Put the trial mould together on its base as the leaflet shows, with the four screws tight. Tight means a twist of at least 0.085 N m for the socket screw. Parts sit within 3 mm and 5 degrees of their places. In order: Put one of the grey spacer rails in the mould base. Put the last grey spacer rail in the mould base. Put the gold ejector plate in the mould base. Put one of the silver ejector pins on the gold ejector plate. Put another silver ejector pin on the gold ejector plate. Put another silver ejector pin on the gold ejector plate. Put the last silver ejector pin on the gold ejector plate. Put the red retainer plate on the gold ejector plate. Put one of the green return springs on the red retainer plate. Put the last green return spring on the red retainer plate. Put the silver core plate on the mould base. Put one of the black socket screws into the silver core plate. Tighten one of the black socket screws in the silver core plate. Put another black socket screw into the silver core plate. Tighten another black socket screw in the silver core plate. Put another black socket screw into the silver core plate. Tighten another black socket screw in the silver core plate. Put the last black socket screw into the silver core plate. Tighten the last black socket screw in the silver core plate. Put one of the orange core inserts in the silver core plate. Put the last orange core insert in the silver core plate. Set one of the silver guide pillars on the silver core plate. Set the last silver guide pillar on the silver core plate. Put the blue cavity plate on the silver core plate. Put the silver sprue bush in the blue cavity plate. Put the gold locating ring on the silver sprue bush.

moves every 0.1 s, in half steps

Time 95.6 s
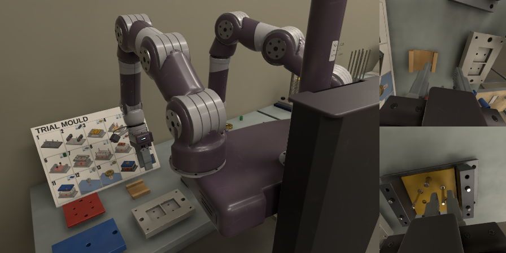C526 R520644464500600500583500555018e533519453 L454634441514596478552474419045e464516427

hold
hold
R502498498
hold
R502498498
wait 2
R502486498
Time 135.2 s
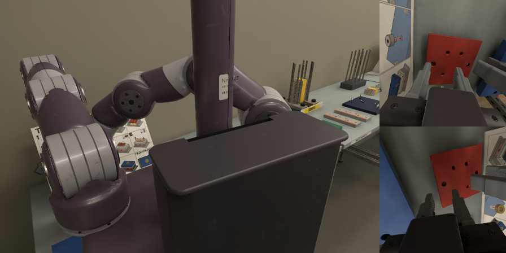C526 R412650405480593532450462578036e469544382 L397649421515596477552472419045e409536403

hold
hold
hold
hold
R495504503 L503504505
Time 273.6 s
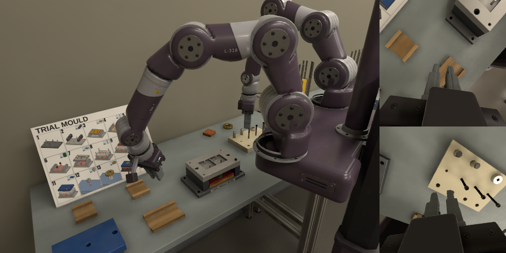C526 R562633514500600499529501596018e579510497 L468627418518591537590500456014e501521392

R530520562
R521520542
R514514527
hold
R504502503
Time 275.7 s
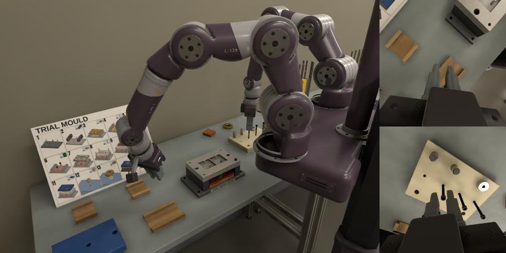C526 R567642524500600500529500596018e580518506 L468627418518591537590500456014e501521392

hold
hold
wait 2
R502492500
R502482500
R502468500
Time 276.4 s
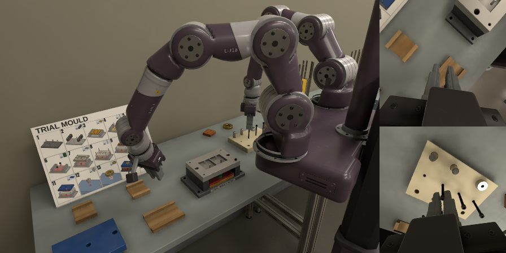C526 R567640524500600500529500596009e581517505 L468627418518591537590500456014e501521392

R502456500
R500440498
R495428493
R481426478
R465434466
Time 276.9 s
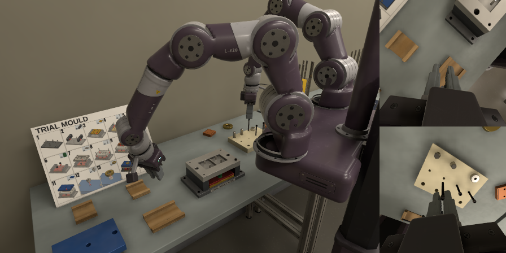C526 R565624522499600500529500596009e585505497 L468627418518591537590500456014e501521392

R452454451
R441474441
R434490434
R433496431
R433498431
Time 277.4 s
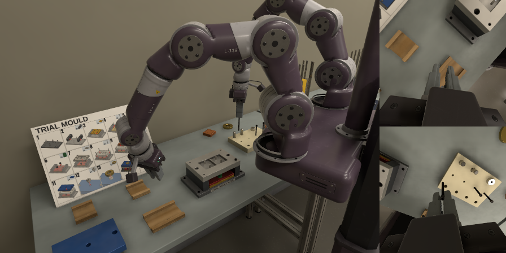C526 R549618508500600501529499596009e578501485 L468627418518591537590500456014e501521392

R433500433
R433502433
R431502433
R429502433
R429500431
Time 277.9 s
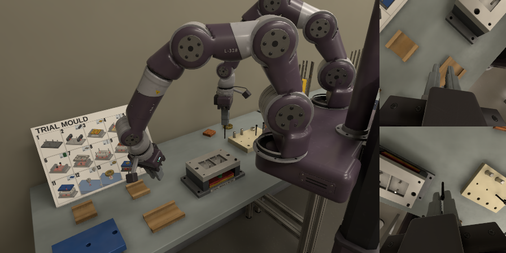C526 R531618491500600501529499596009e568504475 L468627418518591537590500456014e501521392

R431500431
R433500433
R434500434
R434500434
R433500433
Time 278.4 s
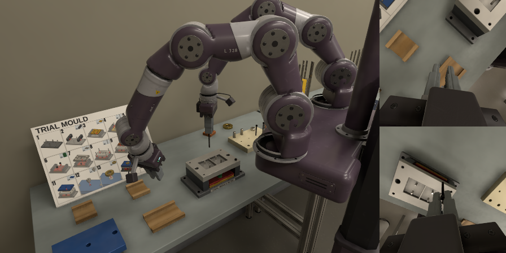C526 R513618473500600500529499596009e559509465 L468627418518591537590500456014e502521392

R431502433
R436502438
R441504445
R455510456
R471516467
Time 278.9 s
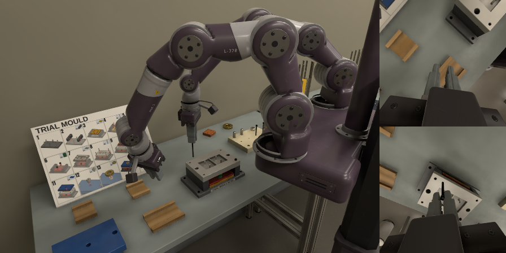C526 R496620459500600500529500596009e550518457 L468627418518591537590500456014e502521392

R483514479
R490510488
R495504493
hold
hold
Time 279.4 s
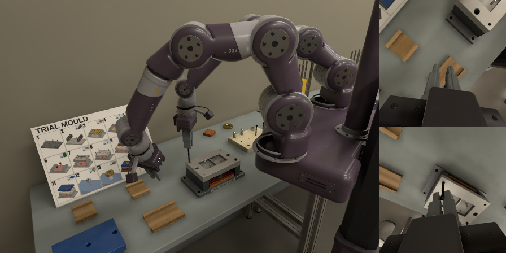C526 R493622455500600500529500596009e548522455 L468627418518591537590500456014e502521392

hold
R504500501
R504502501
R506504501
R506504501
R504504503
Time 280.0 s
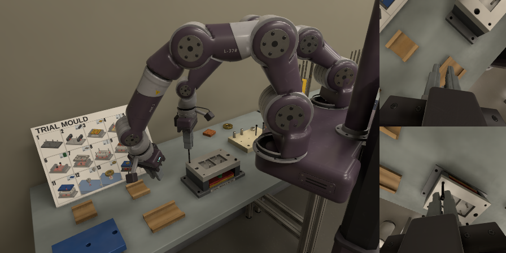C526 R494623456500600500529500596009e548522455 L468627418518591537590500456014e502521392

R504506501
R504508501500498500500
R504508499
R502504500500500500500
hold
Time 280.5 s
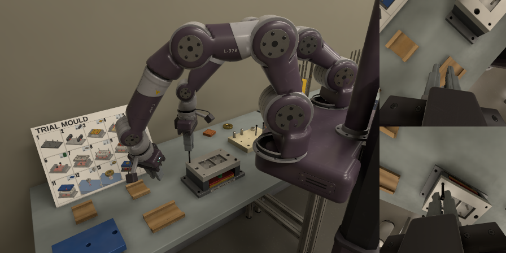C526 R494625456500600500528500596009e548523455 L468627418518591537590500456014e502521392

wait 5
R504498501
hold
hold
hold
R504508499
R504520499
R504524501
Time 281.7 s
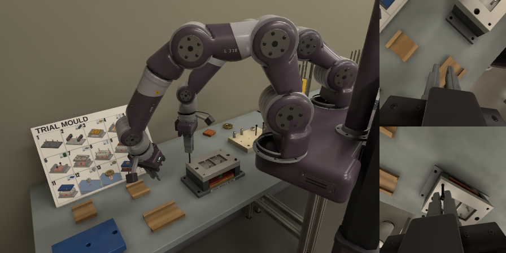C526 R494628456500600500528500596009e547525455 L468627418518591537590500456014e502521392

R504520501
R504522501
R504528501
R504532501
R502528500
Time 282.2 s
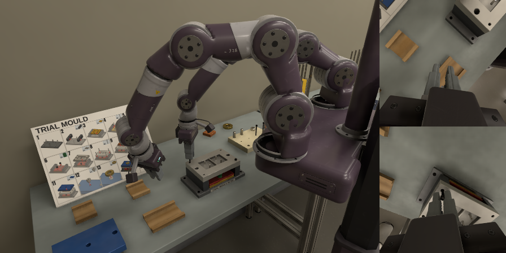C526 R494636456500600500528500596009e545530456 L468627418518591537590500456014e502521392

R502524500
R504518501
R504514501
R504508501
R504504501
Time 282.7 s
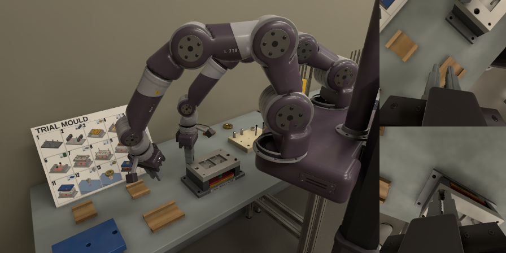C526 R494639456500600500528500596009e544533456 L468627418518591537590500456014e502521392

hold
hold
R504502501500544500500
R504502501500590500500
R504502501500610500500
R504502501500612500500
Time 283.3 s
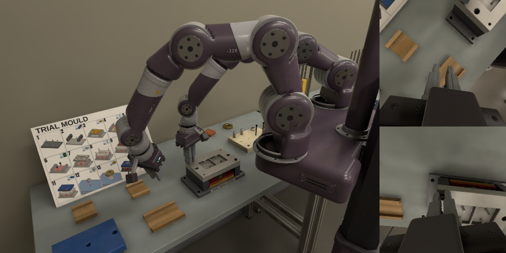C526 R494639456500600500571500570009e544533455 L468627418518591537590500456014e502521392

R504502501500612500500
R506502501500612500500
R506502501500612500500
R506502501500612500500
R508502501498610500500
